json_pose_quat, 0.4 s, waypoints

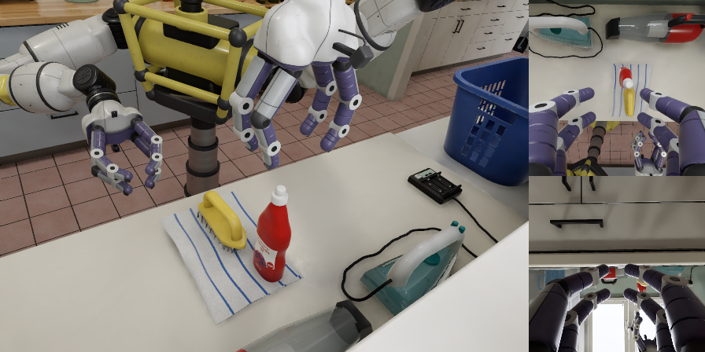R 582 187 43, 48 82 -31, -86 50 0, 30, tips 29 -28 234, 29 28 235, -29 27 235, -29 -28 234. L 589 558 299, 1 2 -100, 86 -51 0, 95, tips 30 60 234, 29 -60 234, -29 -60 235, -29 60 235. Camera 1107 713 630, -74 -28 -61, -43 90 11
{"right": {"position": [0.582, 0.187, 0.043], "rotation": [0.507, -0.404, 0.703, 0.292], "gripper": 0.030, "thumb": [0.029, -0.028, 0.234], "index": [0.029, 0.028, 0.235], "middle": [-0.029, 0.027, 0.235], "ring": [-0.029, -0.028, 0.234]}, "left": {"position": [0.589, 0.558, 0.299], "rotation": [0.005, -0.869, -0.495, -0.007], "gripper": 0.095, "thumb": [0.030, 0.060, 0.234], "index": [0.029, -0.060, 0.234], "middle": [-0.029, -0.060, 0.235], "ring": [-0.029, 0.060, 0.235]}}

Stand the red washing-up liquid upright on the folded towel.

{"right": {"position": [0.583, 0.186, 0.043], "rotation": [0.508, -0.403, 0.704, 0.291], "gripper": 0.031, "index": [0.029, 0.029, 0.234], "middle": [-0.029, 0.028, 0.235]}, "left": {"position": [0.554, 0.548, 0.307], "rotation": [0.008, -0.869, -0.495, -0.001], "gripper": 0.096, "thumb": [0.030, 0.061, 0.234], "index": [0.029, -0.061, 0.234]}}
